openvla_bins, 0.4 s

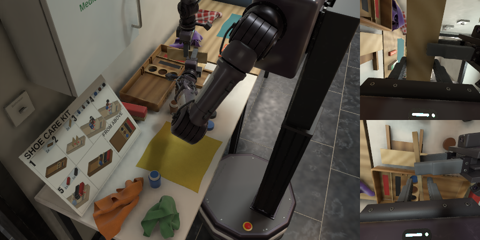R 31 -301 1391, 0 67 74, -21 72 -66, 31. L 68 -277 1396, 21 -73 65, 0 -67 -74, 57. Base. Camera 1781, 0 -67 -74

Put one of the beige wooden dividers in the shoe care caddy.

128 130 131 128 128 128 56 128 128 128 128 128 128 122 128 128 128
